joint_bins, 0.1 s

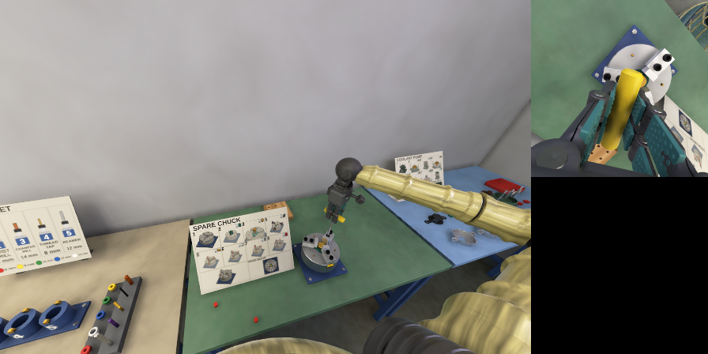R joints 134 94 45 125 88 91 -165, 506 -517 267, 0 1 -100, -30 96 1, 20. Torso joints 787. Base. Camera 132 -36 834, 76 -33 -57, -40 -92 0

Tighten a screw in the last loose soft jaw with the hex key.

128 127 127 128 127 128 143 0 128 128 128 128
